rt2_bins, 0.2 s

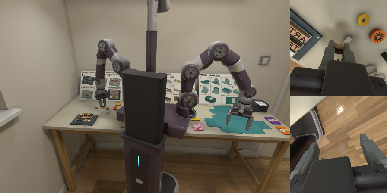R 141 -476 147, 0 0 -100, 0 -100 0, 94. L 76 485 80, 1 0 -100, 85 -53 1, 21. Base. Camera -788 -321 674, 82 40 -41, 44 -90 1

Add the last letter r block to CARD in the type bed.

0 128 128 128 128 128 128 0 85 142 128 127 128 185 211 128 128 128
